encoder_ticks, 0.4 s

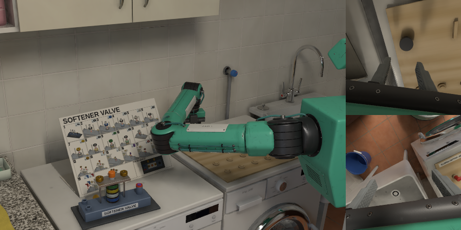R joints 81 66 -61 122 98 -110 56, 461 -333 216, 0 0 -100, 0 100 0, 110. L joints 71 54 -65 91 -101 99 32, 626 375 89, 0 -1 -100, -4 -100 1, 50. Torso joints 604. Base. Camera -1030 911 869, 90 -25 -37, -26 -97 2
2974,2803,1356,3433,3168,799,2685,110,2856,2665,1311,3089,902,3178,2407,50,604,0,0,2048

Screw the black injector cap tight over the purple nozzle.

2974,2804,1356,3434,3168,799,2685,110,2850,2624,1301,3029,874,3158,2444,50,604,0,0,2048
